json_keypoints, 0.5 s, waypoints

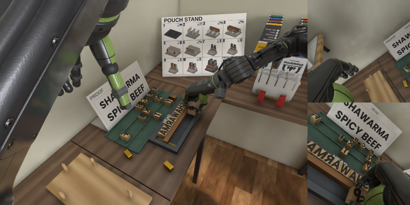R 404 -237 53, 8 0 -100, 100 0 8, 13, tips 15 27 124, 16 67 126, 6 45 63, -10 43 56, -22 42 51. L 448 115 352, 0 0 -100, -100 0 0, 96, tips 15 12 123, 21 -106 124, 4 -106 125, -13 -107 122, -28 -104 102. Base. Camera 240 256 514, 44 -63 -64, -85 -52 -7
{"right": {"points": [393.7, -237.9, 172.9, 387.0, -237.4, 51.9, 420.2, -237.4, 54.7], "thumb": [15.0, 27.4, 124.3], "index": [15.7, 66.8, 125.5], "middle": [6.5, 44.6, 62.6], "ring": [-10.0, 43.2, 55.6], "little": [-21.9, 42.0, 51.1]}, "left": {"points": [448.5, 115.2, 472.1, 390.2, 115.4, 352.2, 506.2, 115.4, 351.9], "thumb": [15.0, 12.0, 123.1], "index": [21.1, -105.7, 124.2], "middle": [4.0, -106.2, 125.3], "ring": [-12.6, -106.9, 121.5], "little": [-28.2, -104.4, 102.2]}, "base": [0.0, 0.0, 0.000]}

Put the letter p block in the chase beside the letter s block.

{"right": {"points": [403.5, -242.9, 164.4, 403.1, -243.3, 44.0, 423.1, -243.6, 45.6], "thumb": [17.0, 45.3, 119.3], "index": [17.9, 49.2, 120.5], "middle": [6.5, 44.2, 62.8], "ring": [-10.2, 42.6, 55.8], "little": [-21.5, 42.0, 51.3]}, "left": {"points": [448.3, 115.3, 472.2, 390.0, 115.4, 352.4, 506.0, 115.4, 352.1]}, "base": [0.0, -0.1, 0.000]}
